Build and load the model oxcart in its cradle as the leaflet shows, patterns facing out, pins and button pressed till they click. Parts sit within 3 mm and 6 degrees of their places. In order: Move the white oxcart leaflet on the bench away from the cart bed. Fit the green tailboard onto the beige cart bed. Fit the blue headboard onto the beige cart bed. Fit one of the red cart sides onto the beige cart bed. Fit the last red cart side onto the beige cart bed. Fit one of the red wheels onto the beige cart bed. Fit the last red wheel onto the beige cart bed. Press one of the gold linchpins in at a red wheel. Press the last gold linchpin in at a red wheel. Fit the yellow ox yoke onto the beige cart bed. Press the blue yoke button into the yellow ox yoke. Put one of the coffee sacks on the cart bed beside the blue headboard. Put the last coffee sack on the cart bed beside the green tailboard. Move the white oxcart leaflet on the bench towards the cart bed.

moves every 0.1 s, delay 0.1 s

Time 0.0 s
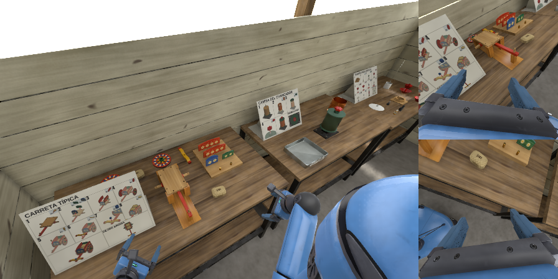C542 R562690351479587545553471580094e537658257 L438687316507551586589536471094e443651187 E477542

hold
R499495502501502501500 L498495501500500499500
R498487505502505504500 L495487503499499497460
R497476509503509507500 L490477506498498495460
R496465513505513510500 L485467509498497493460
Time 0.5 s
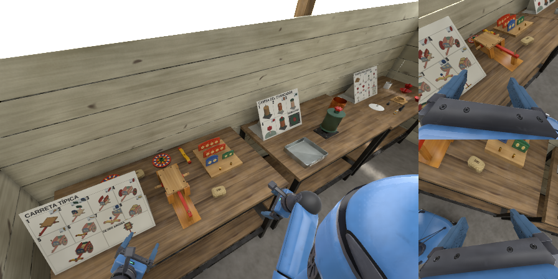C542 R561686352478585548558472577094e537658257 L436683317508552585590533472083e444651188 E477542

R495455517507517514500 L481457512498496492468
R495448520508520516500 L478450514497495490500
R494444521508521517500 L476448515496494489500
R494442522508521517500 L476447515496495489500
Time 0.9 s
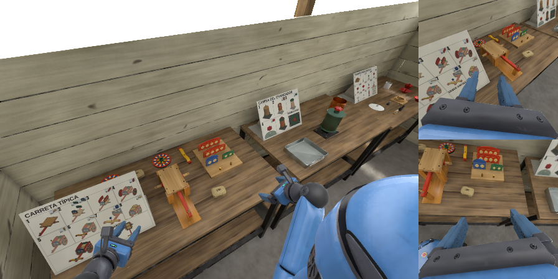C542 R559665360476574563582480554094e539658260 L427663323509554584595519477043e446655199 E477542

R495447521508520516500 L478450513497495490500
R496453518507518514500 L480456512497495491500
R497464513505513511500 L485465509497497493500
R498474509504509508500 L489475506498498495500
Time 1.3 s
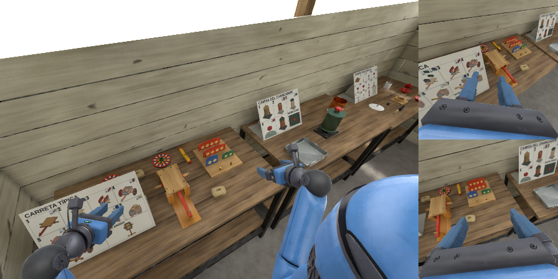C542 R558643369482561577596495527094e542658266 L418643329512557582599504484043e439658221 E477542

R499485505503506505500 L494485504
R500494501
hold
hold
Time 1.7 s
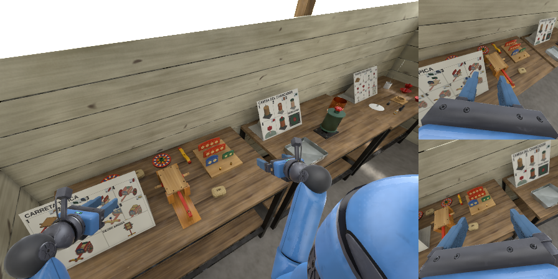C542 R557637371484557580598500520094e543658269 L416637330512557581599500485043e435658230 E477542

R500500500
B501498500
B502493501
B503486502
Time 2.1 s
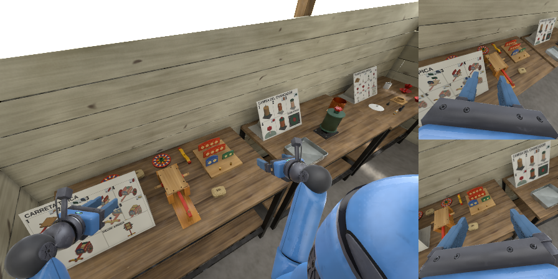C542 R558637371484557580598500520094e543658270 L416638330512557581599500485043e435658230 E477542

B505479503
B508472503
B509465504
B510459505
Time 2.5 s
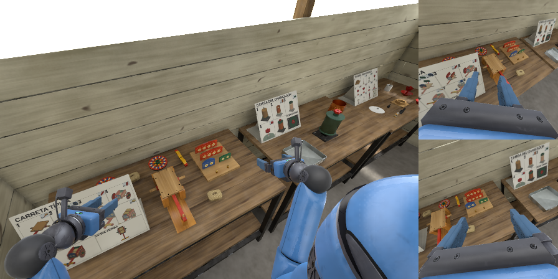C542 R558637371484557580598500520094e542658269 L416637331512557581599500485043e434658229 E477542

B512454506
B514449507
B515445507
B515441507
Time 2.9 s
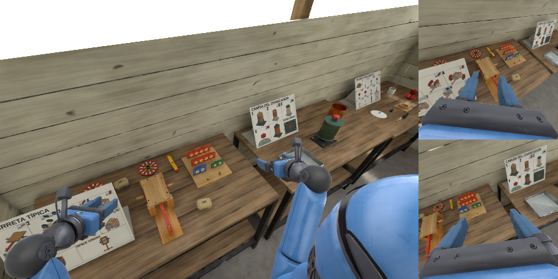C542 R558637371484557580598500520094e541658268 L416638330512557581599500485043e433658229 E477542

B516438508
B517436508
B517434508
B517433509
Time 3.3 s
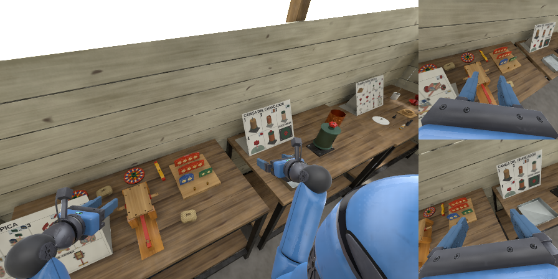C542 R557637371484557580598500520094e540658267 L416637330512557581599500485043e432658228 E477542

B518433509
B518433508
B517435508
B516437508
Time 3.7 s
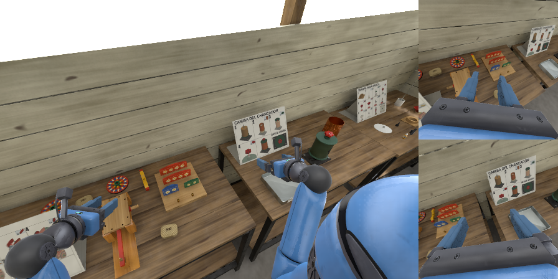C542 R557638371484557580598500520094e540658267 L416638330512557581599500485043e432658228 E477542

B516440508
B515444507
B514448506
B512452506
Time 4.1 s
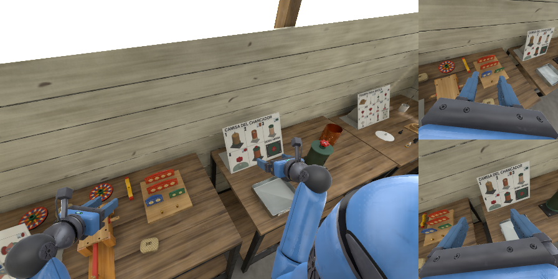C542 R557638371483557580598500520094e540658267 L416637330512557581599501485043e432658228 E477542

B511457506
B509464505
B508470504
B506476503
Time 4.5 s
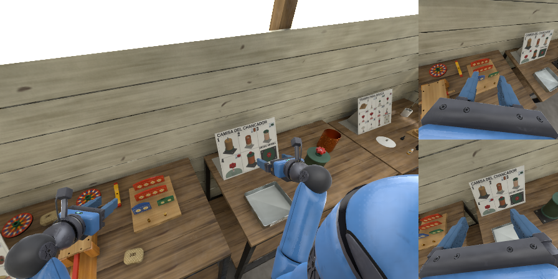C542 R557638370483557580598500520094e541658268 L416637330512558581599501485043e433658228 E477542

B504483502
B502491501
hold
hold
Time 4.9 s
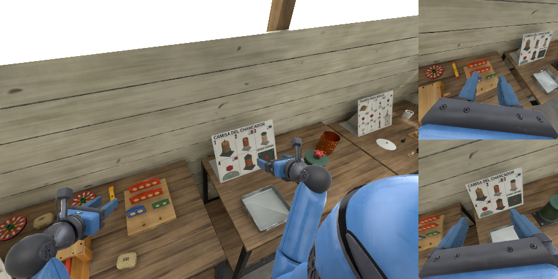C542 R557638370483557580598500520094e542658269 L416637330512558581599501485043e434658229 E477542

hold
hold
hold
hold
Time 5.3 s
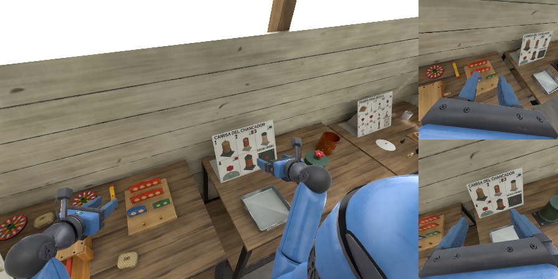C542 R558637371484557580598500520094e544658270 L416638330512557581599500485043e436658230 E477542

hold
hold
hold
hold
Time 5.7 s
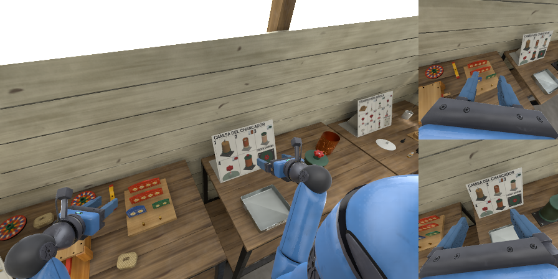C542 R557638371484557580598500520094e543658269 L416638330512557581599500485043e435658230 E477542

R500503500 L500503500
R501507500e500507500 L501507500e500507500
R501511500e501513502 L501511500e499513502
R500514500e501517502 L500514500e499517502
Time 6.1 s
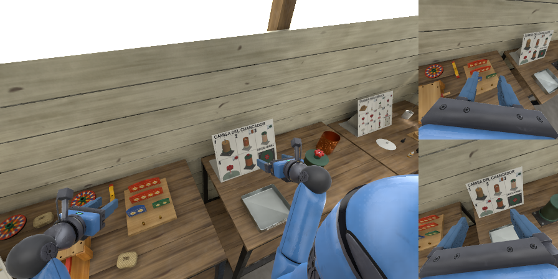C542 R558638371484557580598500520094e543657269 L416638330512557581599500485043e435657229 E477542

R499518500e500519500 L499518500e500519501
R499522500e499521499 L499522500e501521499
R500525500e499521497 L500525500e502521497
R500525500e498521496 L500525500e502520496
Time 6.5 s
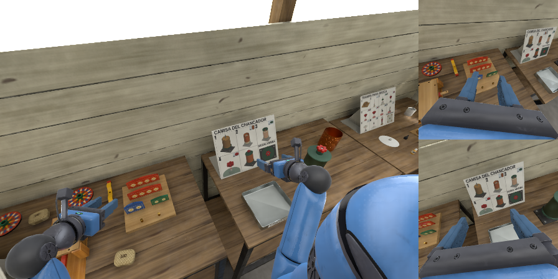C542 R557638371484557580598500520094e543657269 L416638330512557581599500485043e435657229 E477542

R500522500e499520498 L500522500e501520498
R500519500e500520500 L500519500e500520500
R500520500e500520500 L500519500e500520500
R500519500e500520501 L500519500e500520501
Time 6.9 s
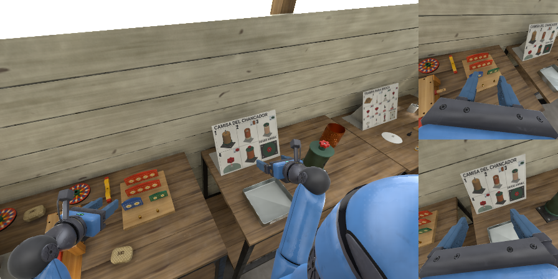C542 R557639371484557580598500520094e543657268 L416639330512557581599500485043e436657228 E477542

R500519500e500520501 L500520500e500520500
R501518500e500520501 L500519500e500520500
R501518500e500520501 L500518499e500520501
R500520500e500520500 L500519499e500520500
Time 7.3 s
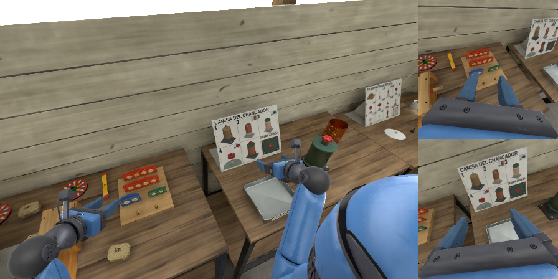C542 R558639371484557580598500520094e543657268 L416639330512557581599500485043e436657228 E477542

R500520500e500520500 L500519500e500520500
R500520499e500520499 L500521500e500520500
R500519499e500520500 L500520500e500520500
R500519500e500520501 L500518500e499520501
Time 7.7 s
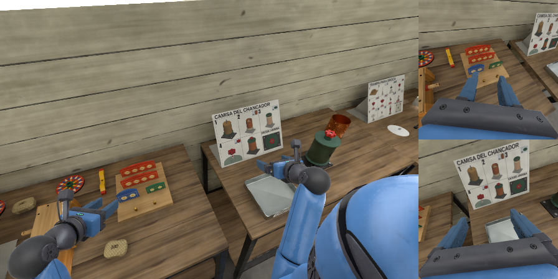C542 R557639371484557580598500520094e543657268 L416640330512557581599500485043e436657228 E477542

R500520500e500520500 L500519500e500520501
R500521500e500520500 L500521500e500520499
R500519500e500520501 L500520500e500520500
R500518500e500520501 L500519500e500520501
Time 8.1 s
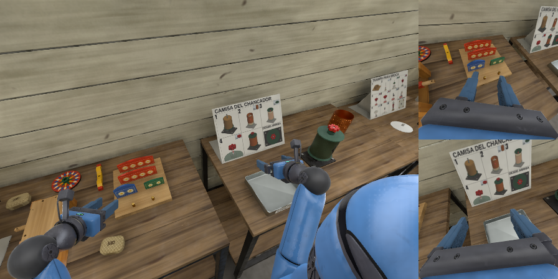C542 R557639371484557580598500520094e543657268 L416639330512557581599500485043e436657228 E477542

R500519500e500520501 L500519500e500520501
R500520500e500520500 L500520500e500520500
R500520500e500520499 L500520500e500520499
R500520500e500520499 L500520500e500520500
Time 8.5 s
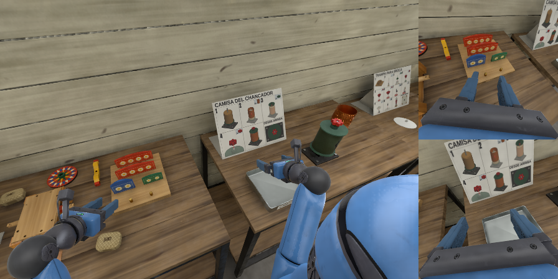C542 R557639371484557580598500520094e543657268 L416639330512557581599500485043e436657229 E477542

R500520500e500520500 L500519500e500520500
R500520500e500520500 L500519500e500520500
R500519500e500520500 L500519500e500520500
R500516499e501520502 L500517499e499520502
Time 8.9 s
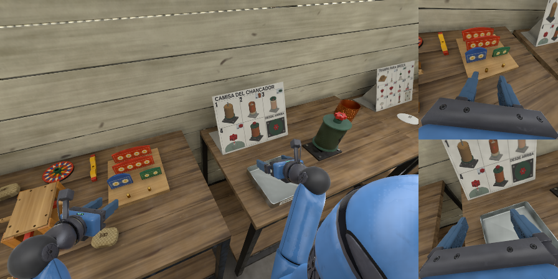C542 R557639371484557580598500520094e543657268 L416639330512557581599500485043e436657229 E477542

R500512499e502519505 L500512499e497519505
R500508500e502513504 L500508500e498513504
R500504500e500505501 L500504500e500505501
hold
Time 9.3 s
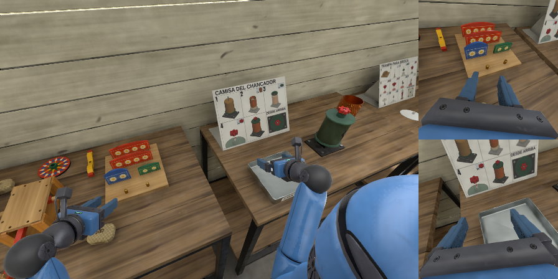C542 R557637371484557580598500520094e543657269 L416637330512557581599500485043e435657230 E477542

hold
R500501500
L500501500
hold
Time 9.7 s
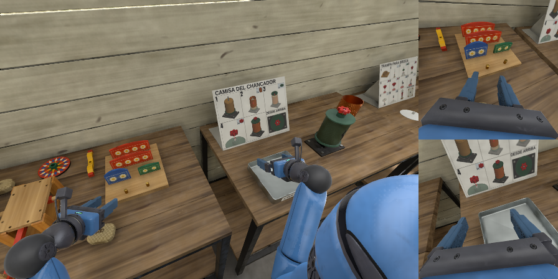C542 R557637371484557580598500520094e543658270 L416637330512557581599500485043e435658230 E477542

E509502
E532507
E565515
E598523
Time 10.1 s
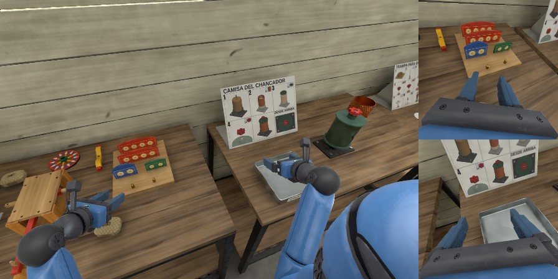C543 R568637366490557581599500513094e546657266 L424637336518557580597500477043e435657234 E481543

E622528
E633531
E629530
E612526
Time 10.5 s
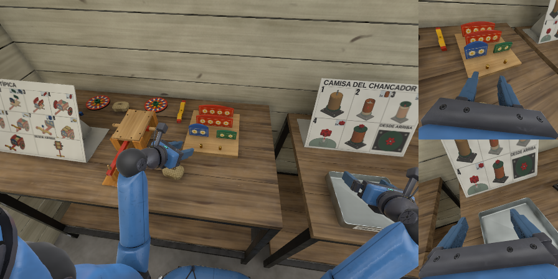C550 R626635312531557576592500462094e557655236 L486635358556557560573500432043e445655264 E511550

E582519
E547511
hold
hold
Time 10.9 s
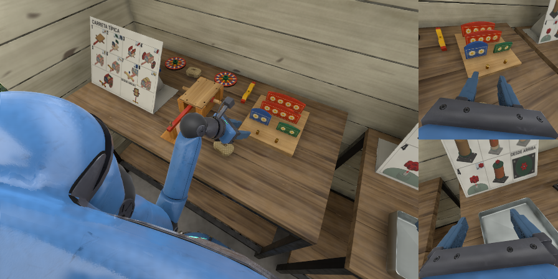C555 R645633264555557561574500433094e555653216 L529633355573557538546500411043e459653280 E531555

hold
hold
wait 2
L501498508502500504500
L502497519505500508500
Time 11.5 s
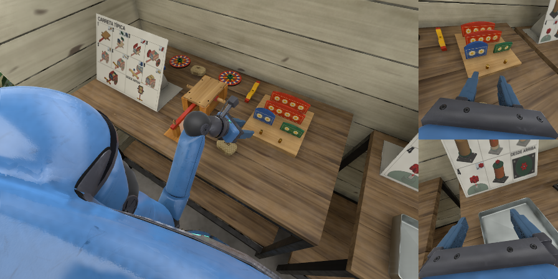C555 R646633262556557560573500432094e555653215 L531633354573557537545500411043e460653281 E532555

L502495531508500513500
L501493541510500519500
L496489551511501524500
L489485556511502527500
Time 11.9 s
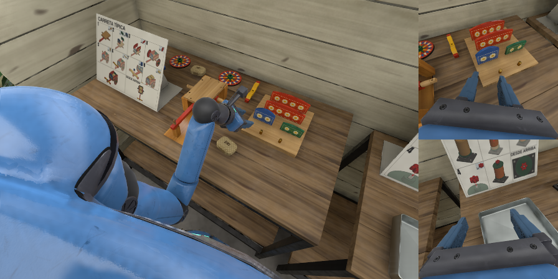C555 R646633262556557560573500432094e555653215 L532631367561566544542520412043e468650294 E532555

L483483557509503528500
L477482556507504528500
L472481554506505529500
L468481552504505529500
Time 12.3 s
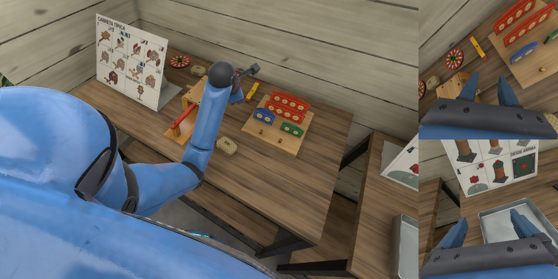C555 R646633262556557560573500432094e555653215 L526624392533578552524547415043e480639316 E532555

L464480549501505528500
L461479547499506528500
L458479544498507528500
L455479541496507528500
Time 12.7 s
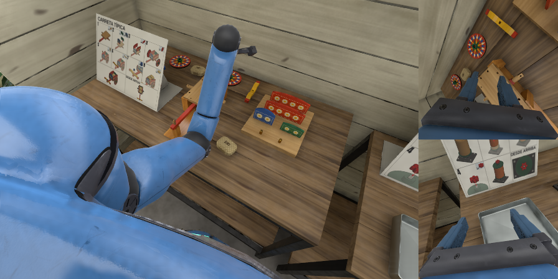C555 R646633262556557560573500432094e555653215 L511616415502585553493553416043e485623334 E532555

L452478538494507528500
L451476536492507528500
L449476532490507528500
L448475528488507527500
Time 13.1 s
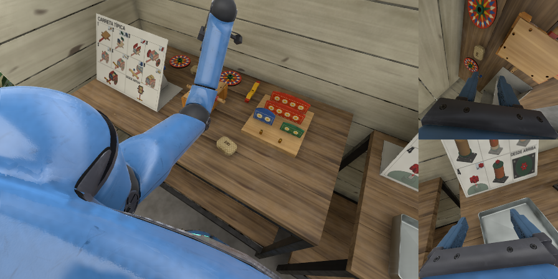C555 R646633262556557560573500432094e555653215 L491606433472583547464536414043e485607347 E532555

L448475523486507526500
L448475519484507526500
L449476514482506525500
L451478510481505523500
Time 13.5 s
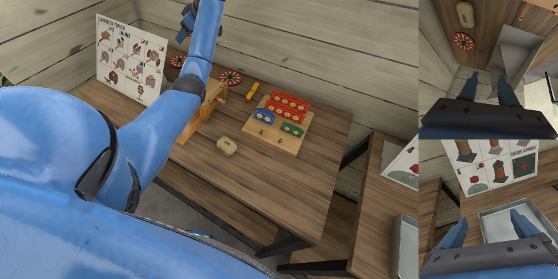C555 R646633262556557560573500432094e555653215 L469595444443575535447500415043e481589356 E532555

L457482505482505520500
L465486501484504517500
L475491499488502513500
L483495499492501508500
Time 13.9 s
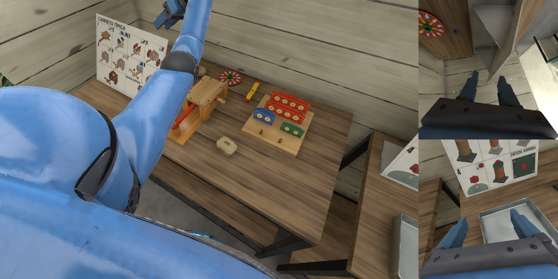C555 R646633262556557560573500432094e555653215 L450586447424561521448461424043e477575360 E532555

L492498499496501504500
hold
hold
hold
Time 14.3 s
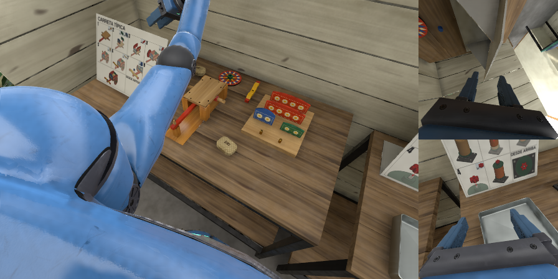C555 R646633262556557560573500432094e555653215 L445585446419556518450451428043e476573361 E532555

hold
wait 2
L494504499
L489509499
L487513499
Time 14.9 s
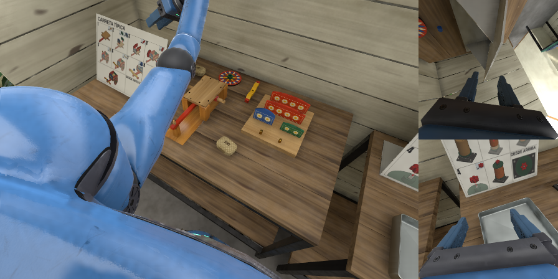C555 R646633262556557560573500432094e555653215 L444586446419556518450451428043e475575361 E532555

L486513499
L488512498
L491510498
L492509498
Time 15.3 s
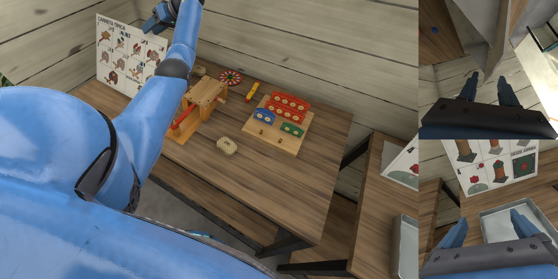C555 R646633262556557560573500432094e555653215 L439592446419556518450451428043e472581360 E532555

L492509498
L495505499
hold
hold
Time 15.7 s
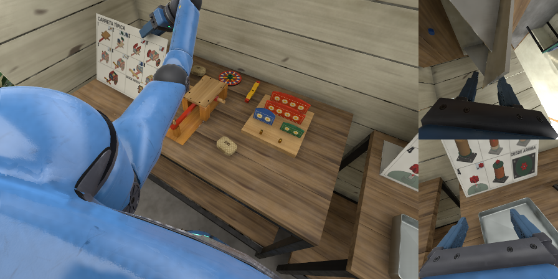C555 R646633262556557560573500432094e555653215 L436595445419556518450451428043e471585359 E532555

L500499500500500501460
L500499500499500501460
L500500500500500500460
L500500500500500500460
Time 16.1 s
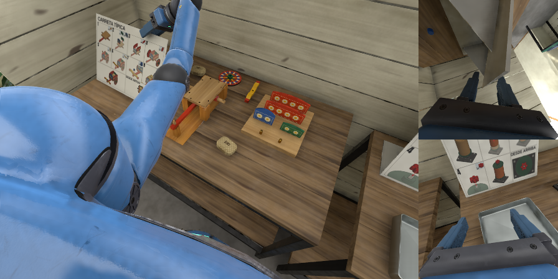C555 R646633262556557560573500432094e555653215 L436595445419556517451451428034e471585360 E532555

hold
hold
hold
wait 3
L500494500
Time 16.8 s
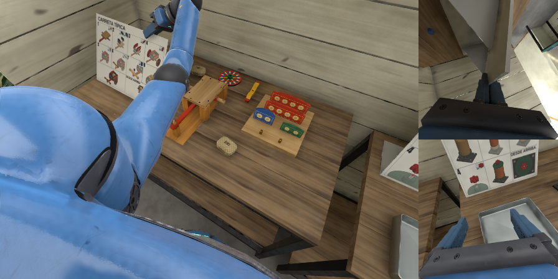C555 R646633262556557560573500432094e555653215 L436595445419556517451451428007e471585360 E532555

L500489499
L500486498500501500500
L501485496500503500500
L501484491501508500500
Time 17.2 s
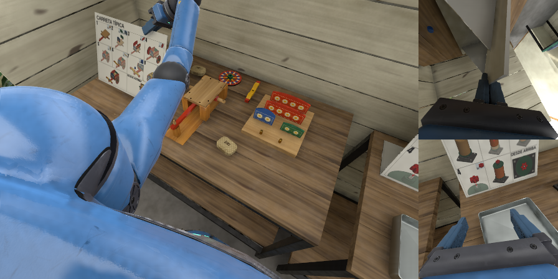C555 R646633262556557560573500432094e555653215 L436591445419556518450451429007e471584360 E532555

L501484486501513501500
L499488481500516501500
L498492478500519501500
L495495477500522501500
